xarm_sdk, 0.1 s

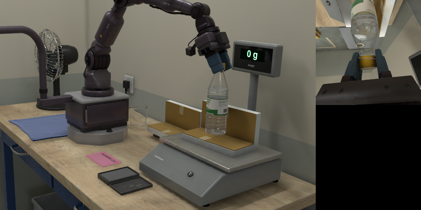R 558 117 351, 48 10 -87, -21 98 0, 31. Camera 1409 -736 521, -78 57 -24, 59 81 3
arm.set_servo_cartesian([557.9, 116.6, 351.4, -179.8, 29.2, -167.7])
arm.set_gripper_position(277)

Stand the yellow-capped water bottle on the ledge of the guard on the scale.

arm.set_servo_cartesian([557.5, 115.6, 352.1, -179.7, 29.1, -167.6])
arm.set_gripper_position(164)
